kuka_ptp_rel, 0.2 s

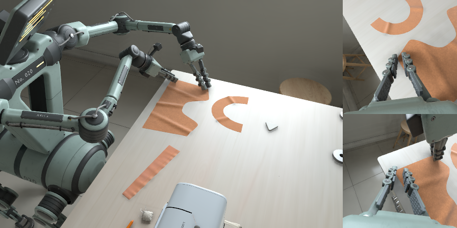R joints 74 -22 -85 82 -144 69 56, 447 405 22, 47 57 -67, 77 -63 0, 19. L joints 22 74 -12 103 -95 65 -11, 594 408 22, 56 -28 -78, -45 -89 0, 14. Torso joints 222. Camera 833 -577 768, -27 69 -67, 93 37 1

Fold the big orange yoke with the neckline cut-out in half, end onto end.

R: PTP_REL {A1 -0.02, A2 0.20, A3 0.04, A4 -0.33, A5 0.13, A6 -0.41, A7 -0.38}
R: GRIP(1.5)
L: PTP_REL {A1 -0.36, A2 0.27, A3 0.16, A4 0.15, A5 0.18, A6 -0.24, A7 0.02}
L: GRIP(1.0)
